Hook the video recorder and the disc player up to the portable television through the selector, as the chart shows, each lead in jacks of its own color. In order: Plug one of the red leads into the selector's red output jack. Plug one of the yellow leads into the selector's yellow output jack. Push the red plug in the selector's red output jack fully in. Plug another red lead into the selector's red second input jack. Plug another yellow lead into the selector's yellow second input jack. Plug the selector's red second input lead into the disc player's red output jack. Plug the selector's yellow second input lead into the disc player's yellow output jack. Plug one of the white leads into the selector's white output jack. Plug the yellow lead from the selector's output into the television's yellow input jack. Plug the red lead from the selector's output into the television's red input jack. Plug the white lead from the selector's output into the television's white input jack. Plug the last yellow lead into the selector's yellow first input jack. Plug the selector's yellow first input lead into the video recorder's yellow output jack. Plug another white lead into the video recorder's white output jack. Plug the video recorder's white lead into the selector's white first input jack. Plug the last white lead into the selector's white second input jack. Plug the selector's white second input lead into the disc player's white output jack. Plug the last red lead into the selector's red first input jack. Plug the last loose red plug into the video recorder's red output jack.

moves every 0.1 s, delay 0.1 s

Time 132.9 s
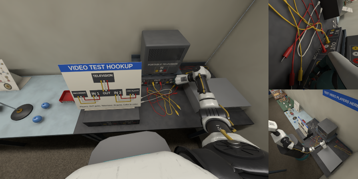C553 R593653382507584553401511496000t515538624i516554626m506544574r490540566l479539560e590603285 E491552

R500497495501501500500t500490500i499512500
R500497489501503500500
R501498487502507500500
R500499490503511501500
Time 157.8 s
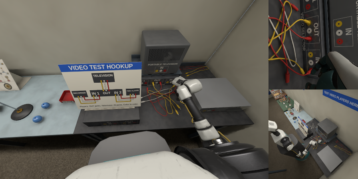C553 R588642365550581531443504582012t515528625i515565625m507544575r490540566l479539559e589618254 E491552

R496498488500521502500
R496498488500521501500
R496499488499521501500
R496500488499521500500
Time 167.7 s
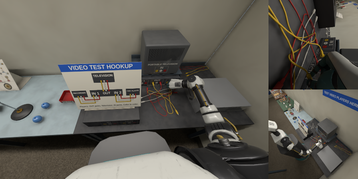C553 R576654375497577564400500495000t516537625i516559626m507544565r490542558l478541553e594609269 E491552

R500497503
R499497503
R499498503
R499498503
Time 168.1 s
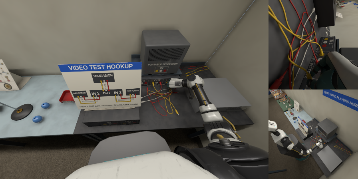C553 R576653377497577564400500495000t516537625i516559626m507544565r490542558l478541553e594609271 E491552

R499497503
R499497503
R499497503
R499498503
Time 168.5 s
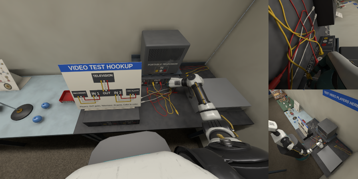C553 R576653378497577564400500495000t516537625i516558626m507544565r490542558l478541553e592609273 E491552

R499498502
R499498502
R499497502
R499497502
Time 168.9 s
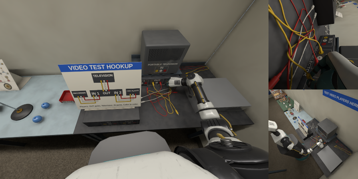C553 R576653380497577564400500495000t516537625i516558626m507544565r490542558l478541553e591610274 E491552

R499498503
hold
R499498503t500508498i501493498m500500501
R499498499t500509497i501491497
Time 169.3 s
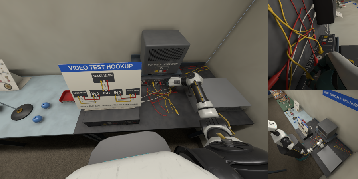C553 R576653381497577564400500495000t517537625i516558626m507544565r490542558l478541553e591610275 E491552

Rt500510497m500500499r500500499l500501499
Rr500500498
Rm500501498
hold
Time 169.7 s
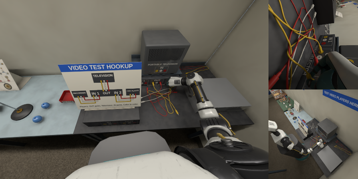C553 R576653380497577564400500495000t516537625i516558626m507544565r490542557l478542552e591610275 E491552

hold
R499499501t500507498i501493498
R499499502m500499501r500500501
Rl501499501
R499498502t499509497i501492497
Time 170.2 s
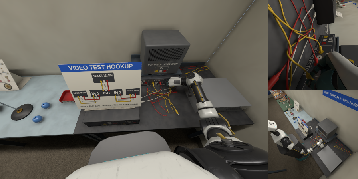C553 R576653381497577564400500495000t516537625i516558626m507545564r490542557l478542552e590610276 E491552

Rt500510497i502491497l501500500
Rt500511496i502490497m500500499r500500499l500501499
Rt500512496i502488497
R498498501t500513495i501487495r500501498
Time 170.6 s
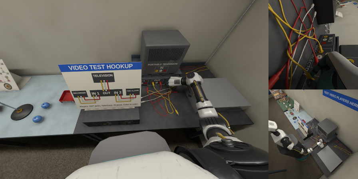C553 R576653381497577564400500495000t516537624i516558626m507544565r490542558l479541552e590610276 E491552

Rt500513495i502486495m500501499
hold
hold
Rt500508498i501492498
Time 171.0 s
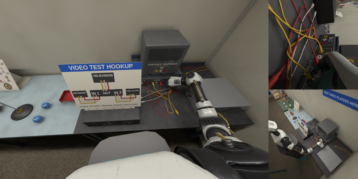C553 R576653381497577564400500495000t516538624i516558626m507545563r490543556l478542551e590610276 E491552

Rt500501500i500499500
Rt500498500i499501500
Rt500496500i499503500
Rt500494500i499506499m500500502r500499501l500499501
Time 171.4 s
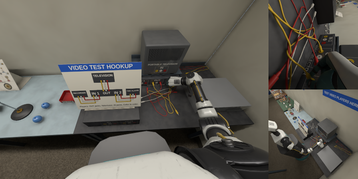C553 R576653381497577564400500495001t516536625i516559626m507545563r490543556l478542551e590610276 E491552

Rt499494500m500499505r500499502l500500503
Rm499498507r500498506l501498505
Ri500501500m499500504r500499504l500499503
R499499498m499501503r500497504l501498503
